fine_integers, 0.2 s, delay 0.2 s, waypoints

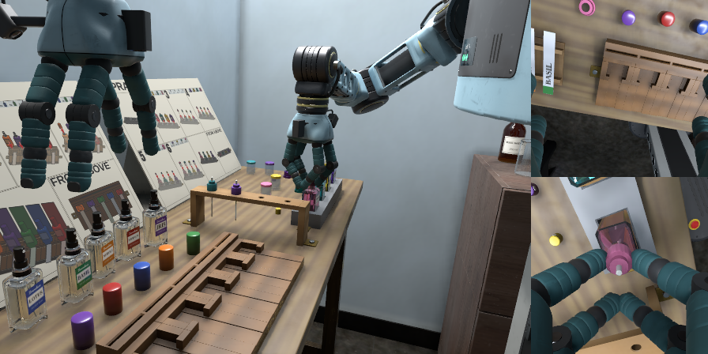R 354 -137 91, 0 0 -100, -85 52 0, 13, tips 19 -15 131, 19 14 130, -19 5 130, -19 -5 130. L 539 284 220, 0 0 -100, 0 -100 0, 112, tips 19 66 131, 19 -66 131, -19 -66 131, -19 66 131. Base. Camera 349 612 301, 11 -96 -27, -99 -13 4
35442,-13713,9109,15402,-27374,23,1287,1883,-1461,13061,1857,1446,13043,-1857,550,13006,-1857,-545,13002,53852,28432,21977,-31412,-7,23,11170,1857,6611,13104,1857,-6611,13102,-1857,-6611,13103,-1857,6615,13101,0,0,0

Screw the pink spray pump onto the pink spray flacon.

35958,-14273,9065,8845,-30123,22,0,1813,-388,12653,1857,-272,12325,-1857,-920,12222,-1857,923,12219,53832,28393,21947,-31406,-9,11,11170,1857,6611,13104,1857,-6611,13102,-1857,-6611,13103,-1857,6615,13101,-2,10,0
